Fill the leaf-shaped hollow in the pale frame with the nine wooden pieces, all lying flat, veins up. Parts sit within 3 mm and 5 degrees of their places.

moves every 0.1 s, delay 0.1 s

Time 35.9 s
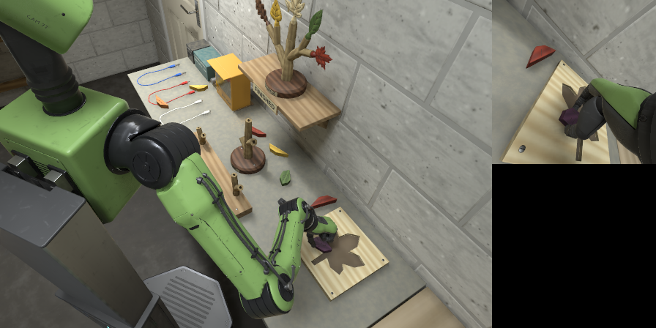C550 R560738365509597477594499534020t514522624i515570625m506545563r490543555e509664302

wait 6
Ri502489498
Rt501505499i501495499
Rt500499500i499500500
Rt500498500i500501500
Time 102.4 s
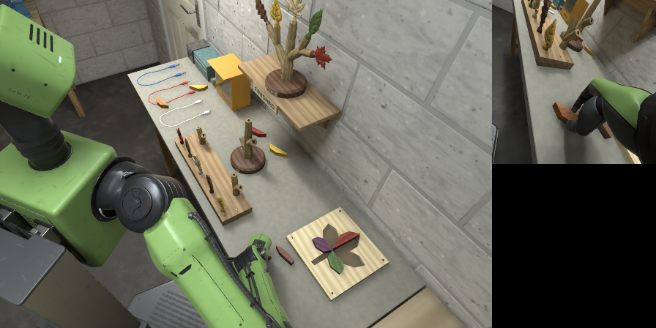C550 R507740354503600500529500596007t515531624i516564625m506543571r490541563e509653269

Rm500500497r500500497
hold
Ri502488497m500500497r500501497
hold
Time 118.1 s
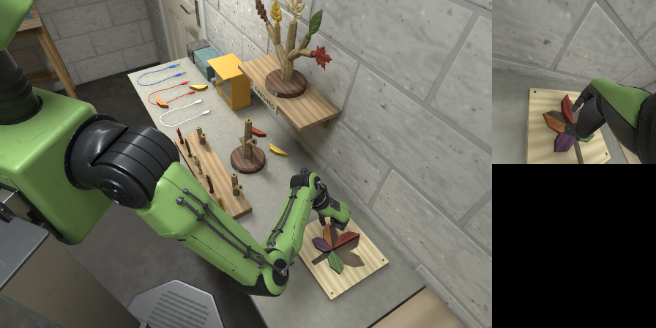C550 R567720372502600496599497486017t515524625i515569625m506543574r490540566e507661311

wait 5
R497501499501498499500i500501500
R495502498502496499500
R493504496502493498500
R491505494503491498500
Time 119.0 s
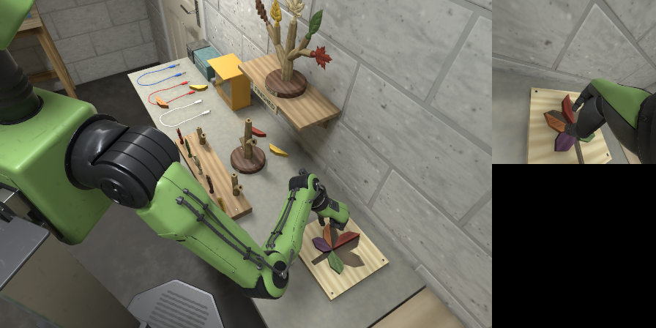C550 R566720372503600498599497489018t515524625i515570625m506543574r490540566e507661309

R488506492504488498500
R485506491505486498500
R483505490506485498500
R482504489506485499500
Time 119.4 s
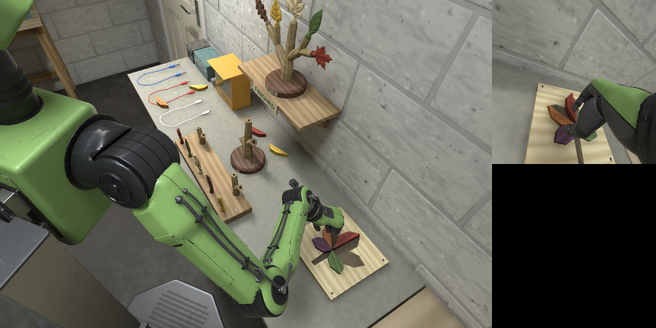C550 R561723369506600503600494505018t515524625i515570625m506543574r490540566e506658299

R479504489505485500500
R478503490504485501500
R477502489504485502500
R477502488505484503500
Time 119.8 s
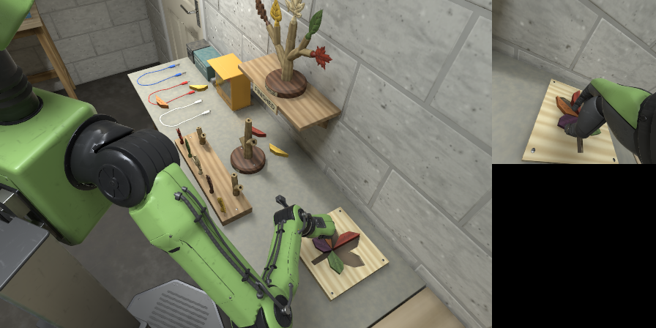C550 R553724365505599512596492526018t515524625i515570625m506543574r490540566e506651287

R476502488504484504500
R475501487504485504500
R475500487503485505500
R476499487503486506500
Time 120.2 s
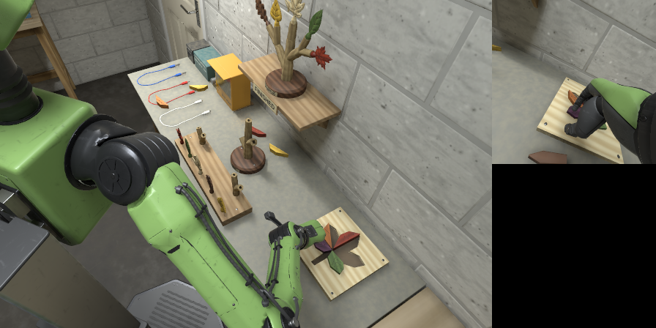C550 R543724361497598518588494546018t515524625i515570625m506543574r490540566e508642278

R478499488502487506500
R482498489502490505500
R487499492501492504500
R491499495501494503500
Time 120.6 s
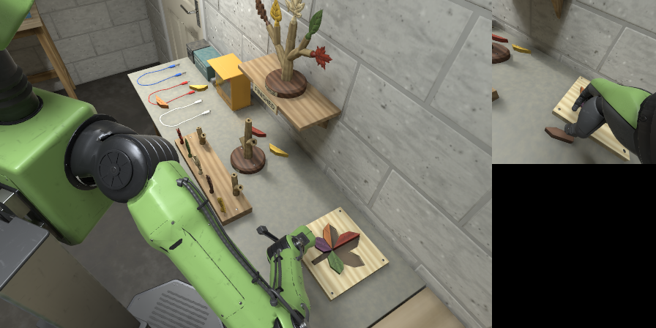C550 R534724357486597520579498562018t515524625i515570625m506543574r490540566e511633274

R495499497
hold
hold
hold
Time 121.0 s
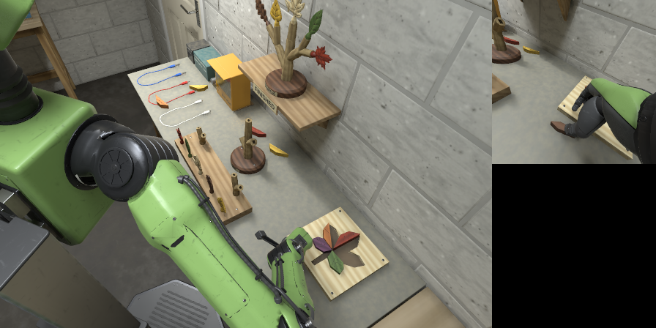C550 R531724355483596520575500566018t515524625i515570625m506543574r490540566e512631273

R500502500e501502500
R500509500e501509500
R500518500e499518500
R500523500e498524499
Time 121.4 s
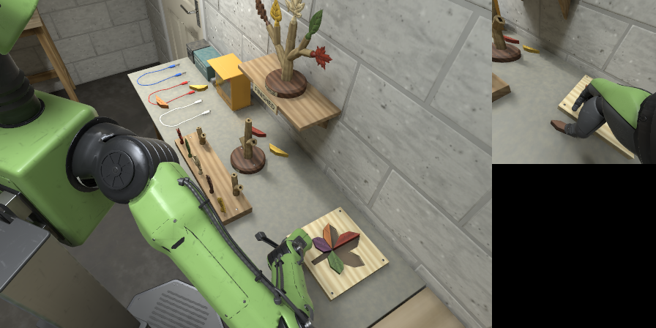C550 R531726355483596520575500566018t515524625i515570625m506543574r490540566e512632273

R500523501e499524500
R500517501e503517501
R500509501
hold
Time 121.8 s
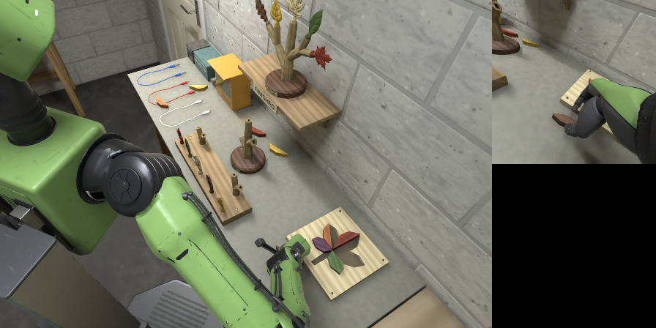C550 R531735355483596520575500566018t515524625i515570625m506543574r490540566e512641273

hold
hold
hold
R500500500
hold
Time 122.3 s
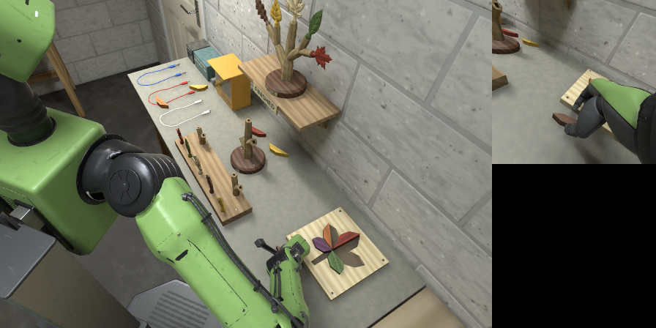C550 R531735355483596520575499566018t515524625i515570625m506543574r490540566e512642273

hold
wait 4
R500501500
R500502500e502501501
R500503500
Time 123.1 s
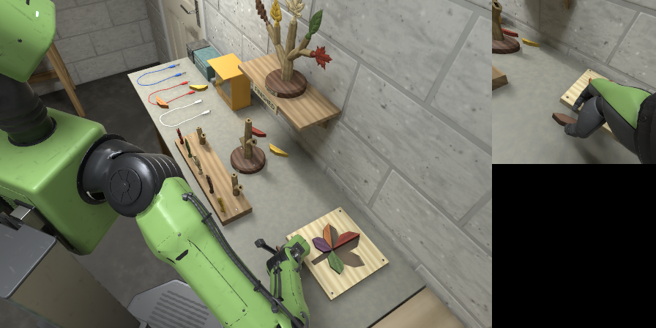C550 R531735355483596520575499566018t515524625i515570625m506543574r490540566e512642273

R500503501e502503501
R499503501
R499504500e501504500
R500505500
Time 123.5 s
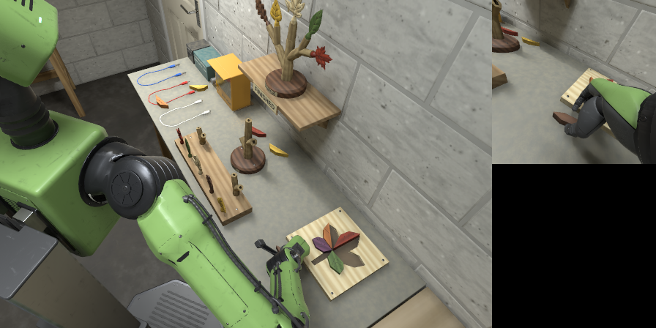C550 R531736355483596520576500566018t515524625i515570625m506543574r490540566e512643273

R500505500e502504501
R500505500
R500505500e502504501
R500504500
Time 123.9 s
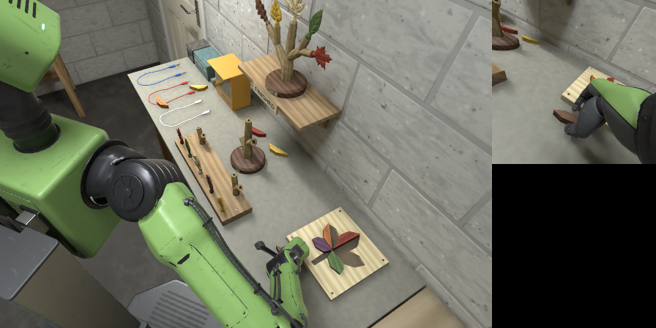C550 R531739355483596520576499566018t515524625i515570625m506543574r490540566e512645273

R500503500e502503501
R499503500
hold
R500501500e502501501
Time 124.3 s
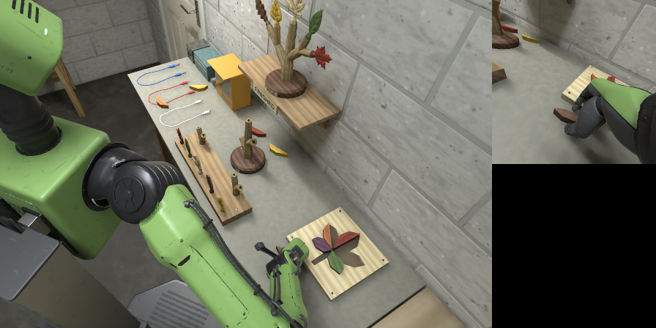C550 R531740355483596520576500566018t515524625i515570625m506543574r490540566e512647273

hold
hold
hold
R499500500
hold
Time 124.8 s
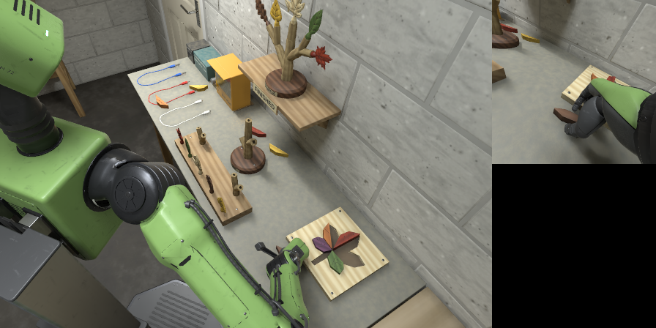C550 R531740355483596520575500566018t515524625i515570625m506543574r490540566e512647273

hold
hold
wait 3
Rt500504500i499497500
Rt500506500i499495500
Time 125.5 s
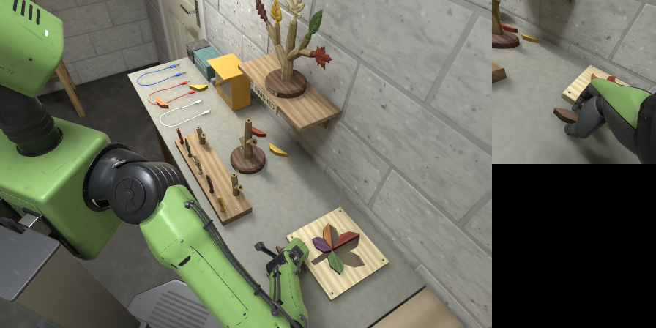C550 R531740355483596520575500566018t515524625i515570625m506543574r490540566e512647273

Rt500506500i500495500
Rt500505500i501494500
Rt500505500i501494500
Rt500505500i500494500
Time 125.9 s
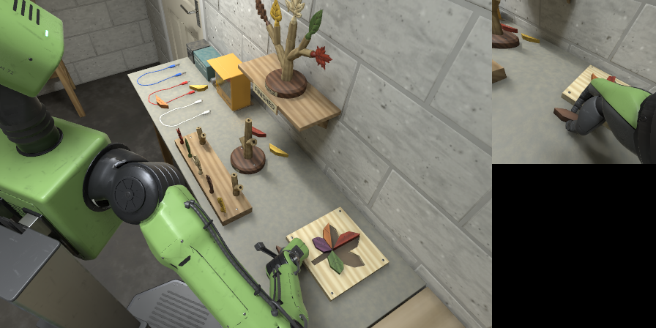C550 R531740355483596520575500566008t515531625i516564626m506543574r490540566e512647273

Rt500505500i500494500
Rt500503499i500496499
Rt501508497i502492497m500500498r500500498
Rt501512495i502488495m500500497r500500497
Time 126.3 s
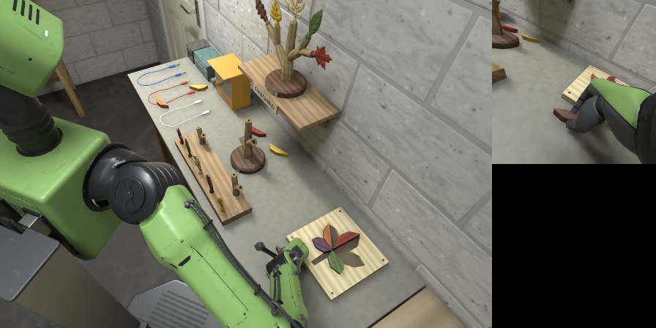C550 R531740355483596520575500566005t515533625i515561626m506543574r490540566e512647273

Rt501512496i502489496m500500497
Rt501513496i501488496m500500497r500500497
Rm500500497r500500497
Rt501512497m500500497
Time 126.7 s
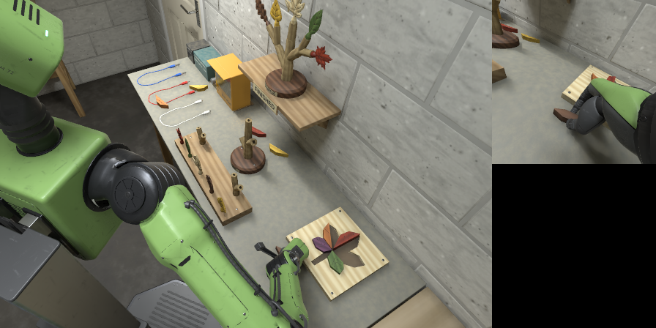C550 R531740355483596520575500566004t515534624i516560625m506544570r490540562e512647273

Rm500500497r500500497
hold
Rm500500497r500501497
hold
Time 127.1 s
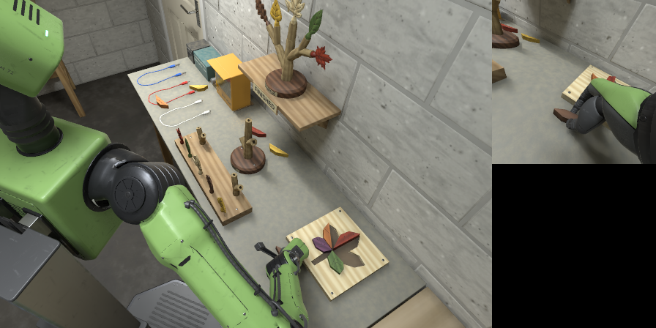C550 R531740355483596520575500566004t515534625i515560625m506544567r490540559e512647273

Rm500500497
Rm500500497r500501499
hold
R500497500
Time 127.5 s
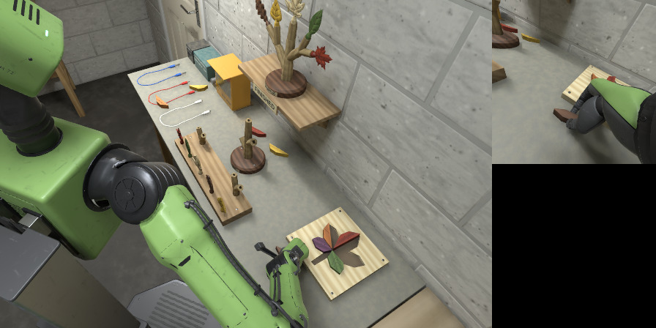C550 R531740355483596520575500566004t515534625i515560625m507544564r490542557e512647273

R500489500e502489501
R500480500e500481500
R499474500e501474500
R499474499e503473501
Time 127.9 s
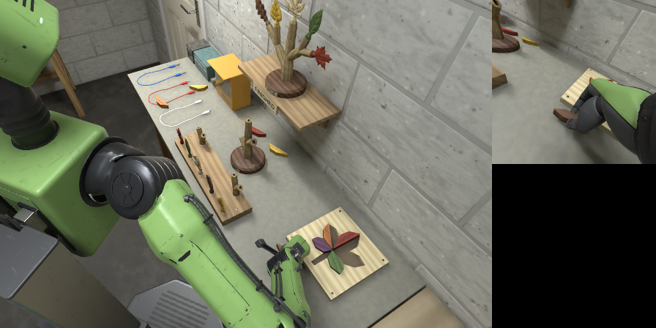C550 R531735355483596520575500566004t515534625i515560625m507544563r490542556e513643273

R499476499e501476500
R500483499e497483499
R500491500
hold
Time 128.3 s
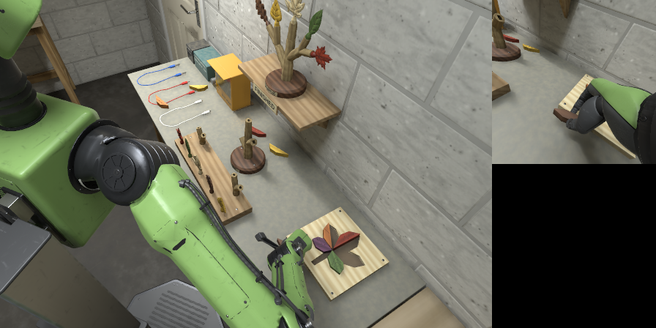C550 R531726355483596520575500566004t515534625i515560625m507544563r490542556e513633273

hold
hold
hold
R501501500500502500500
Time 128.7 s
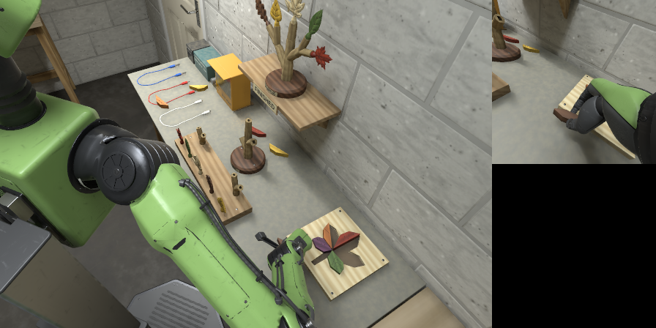C550 R531726355483596520575500566004t515534625i515560625m507544563r490542556e513633273

R503502499500505500500
R506502500499508500500
R507502500499511500500
R509502500499514501500
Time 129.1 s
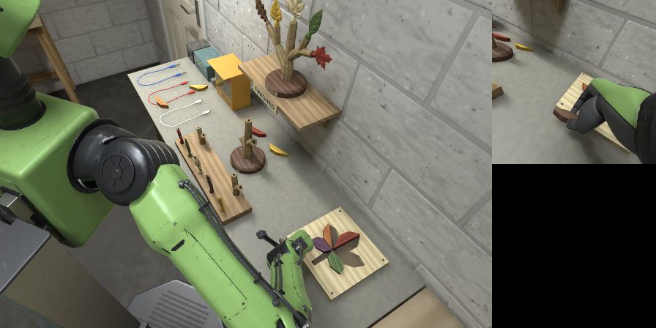C550 R533727355484597521581501559004t515534625i515560625m507544563r490542556e512634273

R510502500499516501500
R511502501499517500500
R511501501499518500500
R511500501499518500500
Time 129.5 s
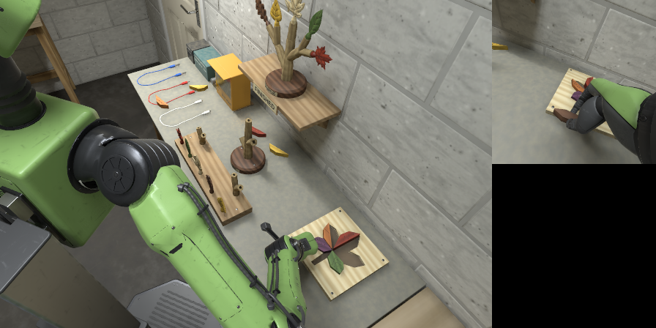C550 R537728355488597523592502539004t515534625i515560625m507544563r490542556e510638274

R511499501499518500500
R511498501499517500500
R511497501500517500500
R510497501500517500500
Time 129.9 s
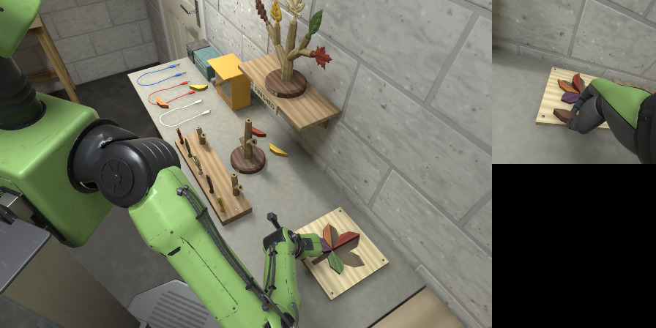C550 R542727355494597524599503515004t515534625i515560625m507544563r490542556e507643276

R510497501500518499500
R510496500500518499500
R510496500500517499500
R510496500500517499500
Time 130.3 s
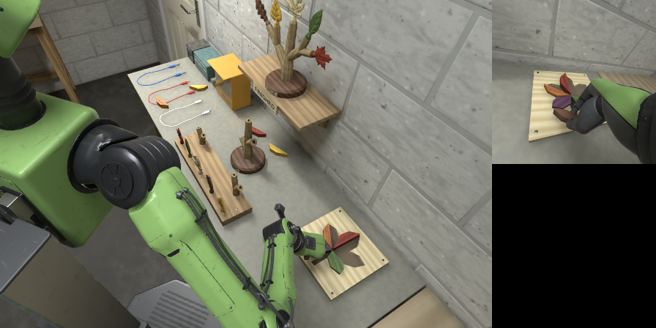C550 R546726355501597525599502489004t515534625i515560625m507544563r490542556e506647279

R510496499500517499500
R509496499500518499500
R509496499500518499500
R509497499500517499500
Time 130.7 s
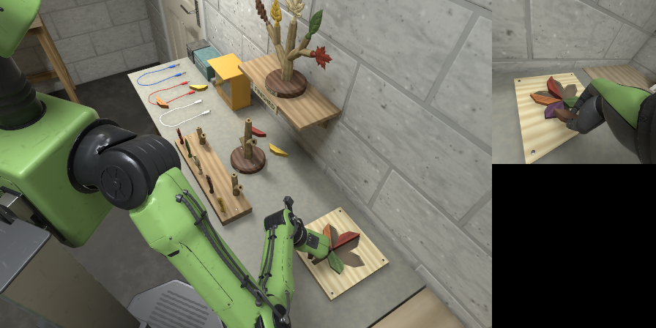C550 R551724355508597525593501464004t515534625i515560625m507544563r490542556e505652283

R509497499500517499500
R508498498500517499500
R507499498500517499500
R507500498500518499500
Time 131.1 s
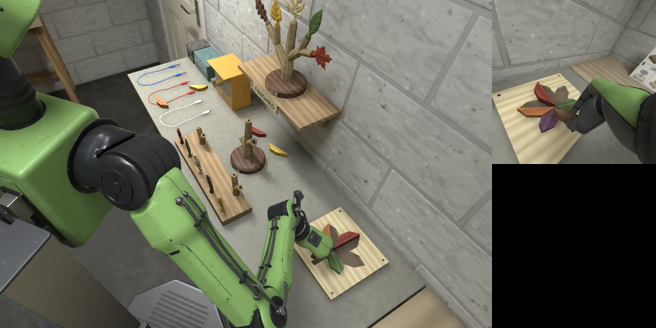C550 R554724354515596522582500443004t515534625i515560625m507544563r490542556e504657289

R506500498500518499500
R505501498500517500500
R505502498500517500500
R504503498500515500500
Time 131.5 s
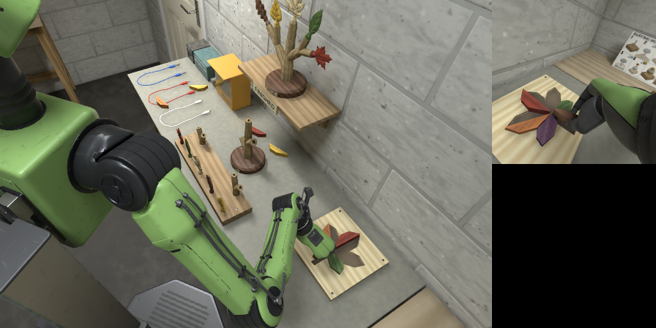C550 R557724353521596518565500424004t515534625i515560625m507544563r490542556e503661296

R503503499500512500500
R502502499499509500500
R500502499499507500500
R500501500500504500500
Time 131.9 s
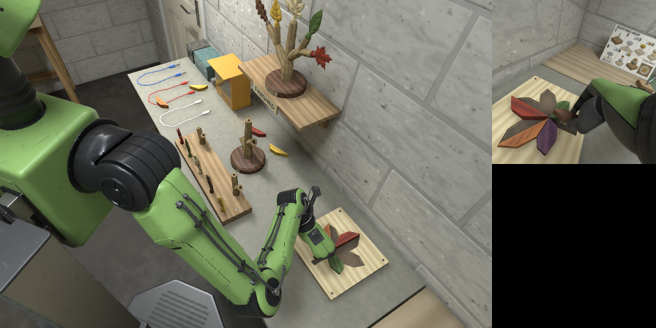C550 R558725352523596513551500414004t515534625i515560625m507544563r490542556e503664302

R500500500
hold
hold
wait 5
R499502500
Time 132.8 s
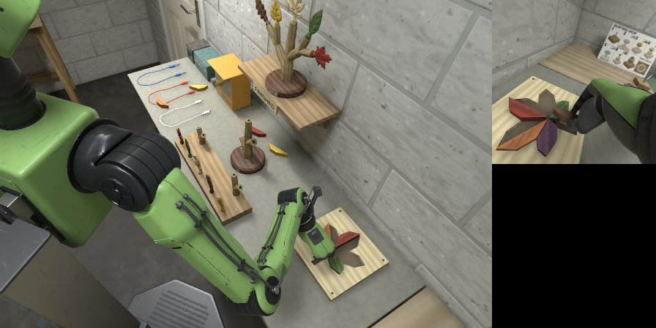C550 R558726352523596513549500413004t515534625i515560625m507544563r490542556e503664303

R499508500e500507500
R500514500e500515500
R500517500e500518500
R500512501
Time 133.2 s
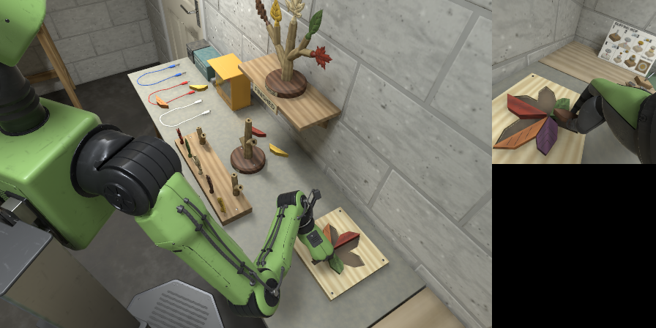C550 R558730352523596513549500413004t515534625i515560625m507544563r490542556e503667303

hold
hold
hold
hold
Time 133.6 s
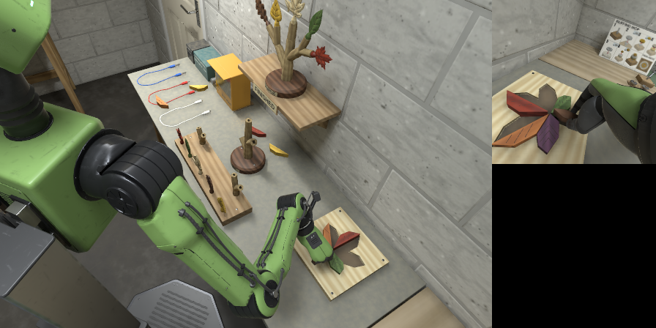C550 R558732352523596513550500413004t515534625i515560625m507544563r490542556e503670303

hold
hold
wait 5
R500500501
R501500501
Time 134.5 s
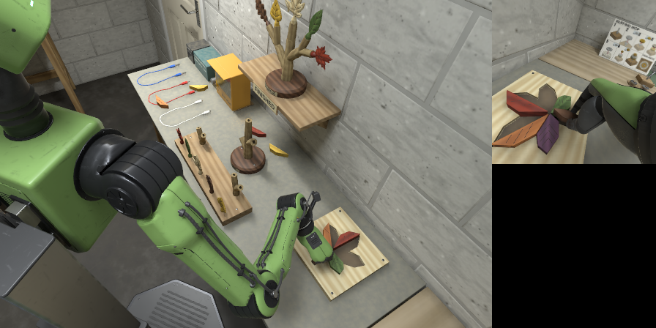C550 R558732352523596513549500413004t515534625i515560625m507544563r490542556e503670303

R501500501
hold
hold
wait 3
Rt501513496i502489497m500501500r500501499
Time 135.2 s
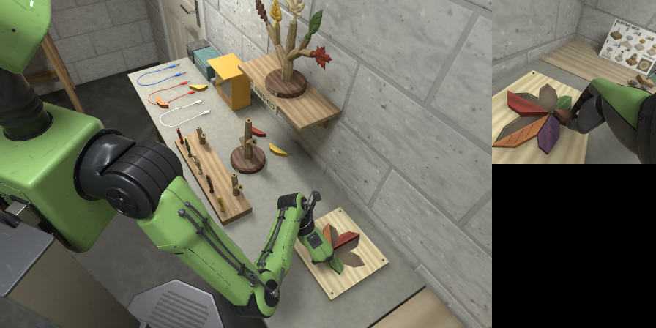C550 R558732352523596513549500413004t515534625i515560625m507544563r490542556e503670303

hold
hold
R500501501
R501503501500500500500
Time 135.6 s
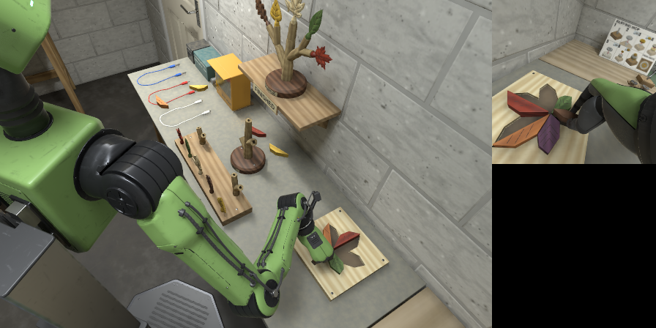C550 R558732352523596513549500413004t515534624i516561626m507545563r490543555e503670303

R500505501
R500506501500499501500
R500505501
R500504501
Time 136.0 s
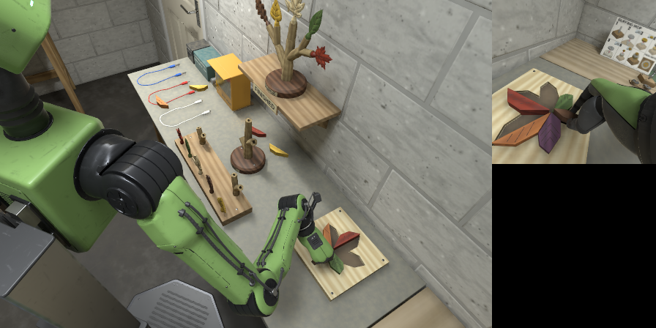C550 R559734353522597514550501414004t515534624i516561626m507545563r490543555e502670304

R500502501
hold
hold
hold
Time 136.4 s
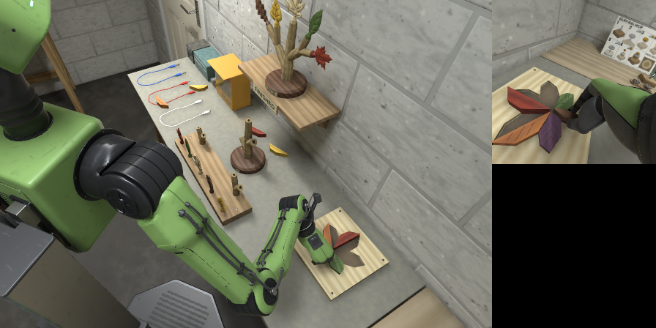C550 R559735353521597514550501413004t515535624i516561626m507545563r490543555e502671305

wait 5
R500500500499501500500
R500500500498501501500t502511496
R500500500497502501500
R500500499497502501500
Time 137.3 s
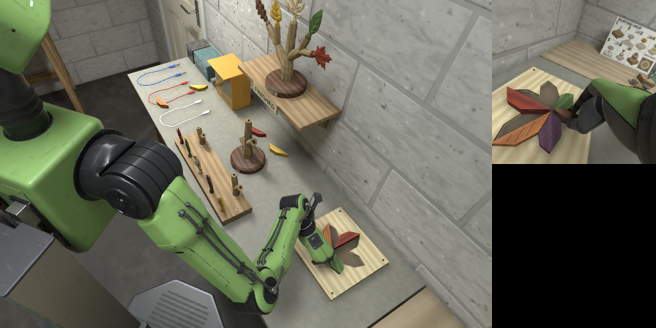C550 R559735353520597512549501413004t515535624i516561626m507545563r490543555e502671305

R500500500498501501500
hold
hold
hold
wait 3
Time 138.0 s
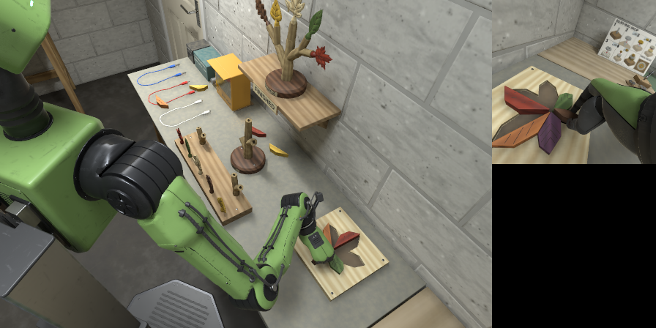C550 R559735353519598510548499412004t515535624i516561626m507545563r490543555e503671307

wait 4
R500501499
R499502499501500499500
R499502500
hold
R499501501
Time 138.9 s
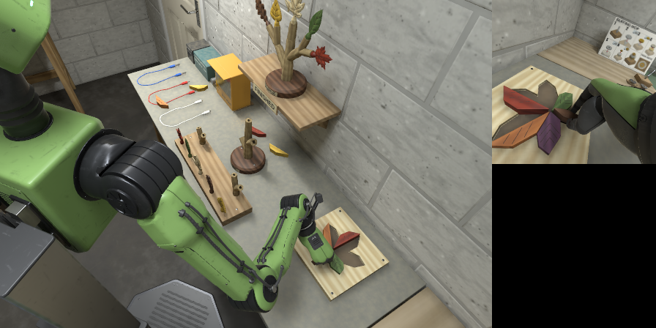C550 R559735352520597511548500412004t515534624i516561626m507545563r490543555e502671306

R499502500501499500500
hold
hold
hold
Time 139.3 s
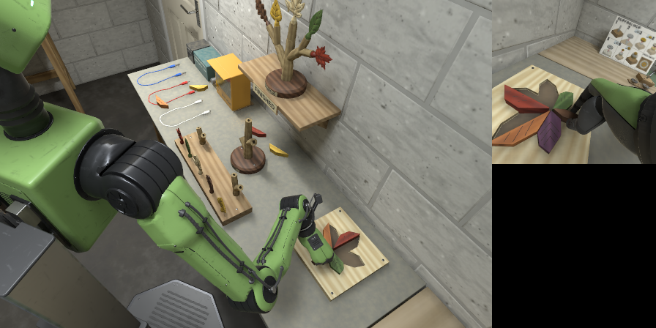C550 R559736352520597512549501413004t515534624i516561626m507545563r490543555e502671306

hold
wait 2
Rt501511497i501487496
hold
hold
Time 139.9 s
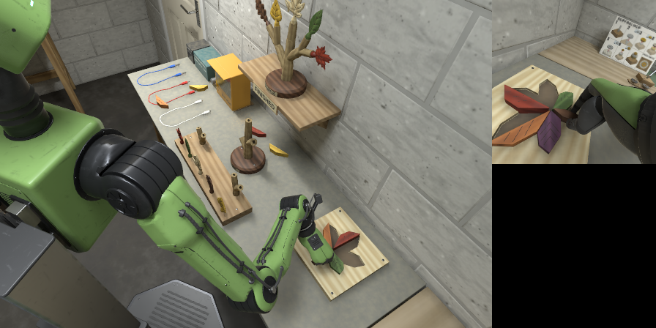C550 R559736352520597512549501413004t515534624i515561626m507545563r490543555e502671306

hold
hold
R500501501
hold
R499502501
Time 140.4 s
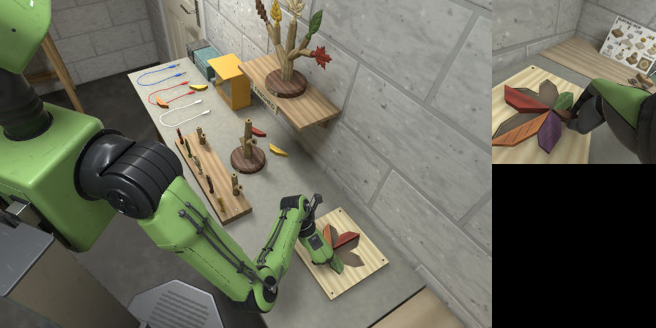C550 R559736353520597512549501413004t515534624i515560626m507545563r490543555e502671306

hold
hold
R500500500
hold
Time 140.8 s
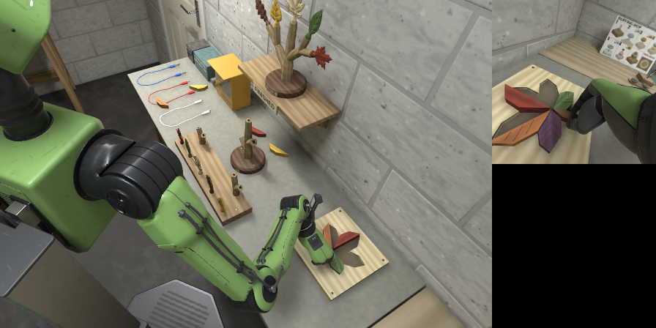C550 R559736353520597512549501413004t515534624i515560626m507545563r490543555e502671306

hold
R499500500
hold
hold
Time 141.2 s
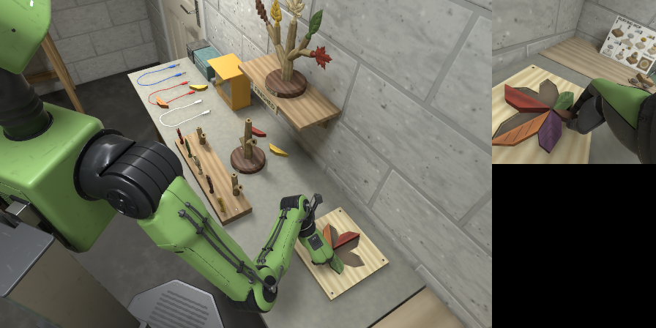C550 R559736353520597512549501413004t515534624i515560626m507545563r490543555e502671306

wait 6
R500500501
hold
R500500501
hold
hold
hold
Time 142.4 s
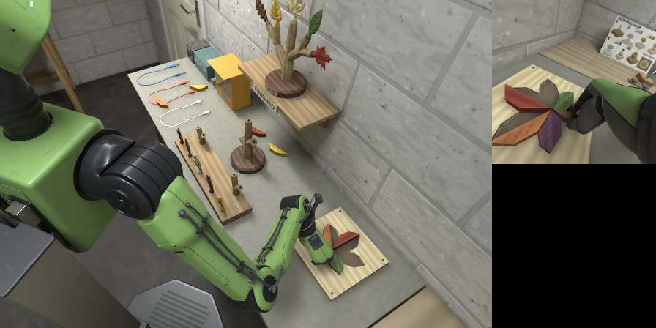C550 R559736353520597512549501413004t515534624i515561626m507545563r490543555e502671306

hold
R500500501
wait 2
R500500501
hold
R500501501
hold
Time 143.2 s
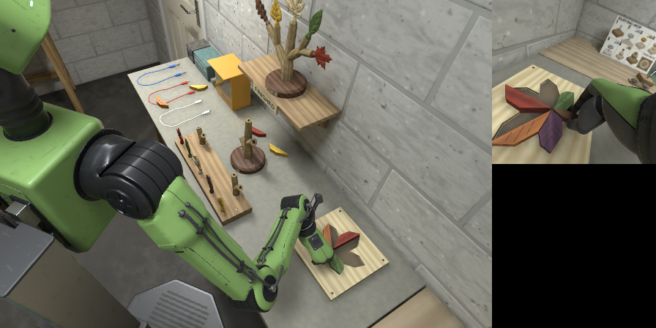C550 R559736353519597512549501413004t515534624i515561626m507545563r490543555e502671307

R500502501500500500500
hold
hold
hold
